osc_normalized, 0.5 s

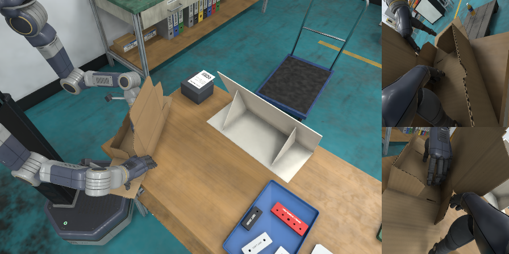R 457 -177 888, 6 9 -99, 51 85 10, 96, tips 15 -12 123, 22 105 124, 4 106 126, -13 106 121, -28 104 102. L 444 19 864, 19 1 -98, -13 99 -1, 96, tips 15 12 122, 23 -109 123, 3 -106 125, -13 -107 122, -26 -103 103. Base. Camera 667 -589 1708, -2 61 -79, 100 3 0

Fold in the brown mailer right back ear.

[0.000, 0.000, 0.000, 0.000, 0.000, 0.000, -1.00, 0.000, 0.000, 0.000, -0.010, -0.036, 0.014, 0.000, 0.000, 0.000, 0.000, 0.000, 0.000, 0.000, 0.000, 0.000, 0.000, 0.000, 0.000, 0.000, 0.000, 0.000, -0.86, 0.000, 0.000, 0.000, -0.007, 0.017, 0.008, 0.008, 0.000, 0.003, 0.000, 0.000, 0.000, -0.010, -0.010, -0.011, 0.000, 0.000, 0.000]
